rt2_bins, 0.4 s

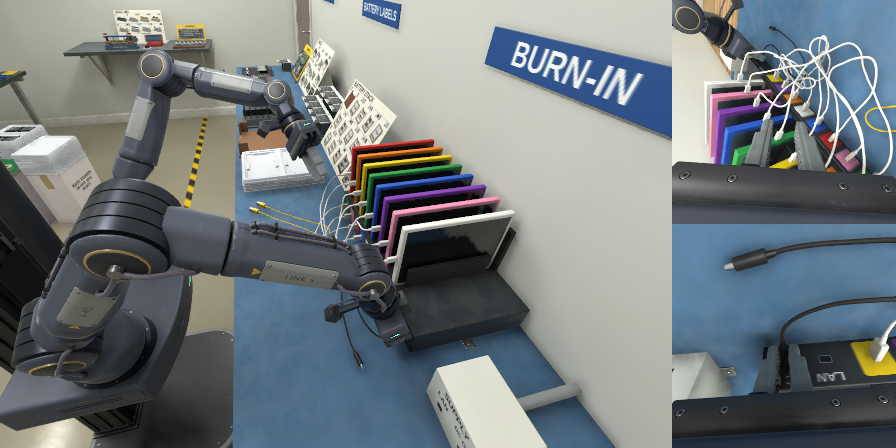R 643 -287 37, 38 -1 -93, 1 100 0, 10. L 560 73 213, 30 -73 -62, -24 57 -79, 24. Base. Camera 431 -585 607, 20 74 -64, 97 -24 1

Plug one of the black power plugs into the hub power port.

0 128 128 128 127 127 127 198 128 128 128 128 128 128 200 128 128 128
